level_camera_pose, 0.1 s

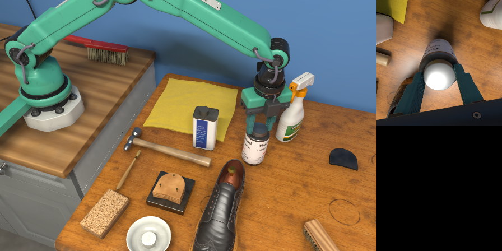R 187 571 573, 0 100 0, 97 0 25, 44. Camera 1498, 0 70 71, 100 0 0
R547643393500600500597500525044

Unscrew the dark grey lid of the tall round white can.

R546645393500600500573500568034
